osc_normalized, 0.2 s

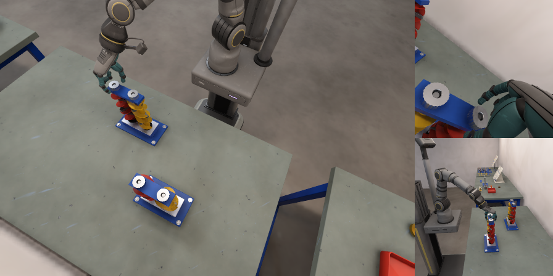R 457 -225 1013, -1 0 -100, 94 -33 -1, 29, tips 13 10 104, 21 68 106, 6 36 59. Base. Camera 707 188 1502, -41 -12 -90, -44 89 8

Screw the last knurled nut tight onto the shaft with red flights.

[0.000, 0.000, 0.000, -0.002, -0.005, 0.018, 0.26, 0.000, 0.000, 0.000, -0.020, -0.006, -0.002, 0.000, 0.002, 0.008, 0.000, 0.000, 0.000]
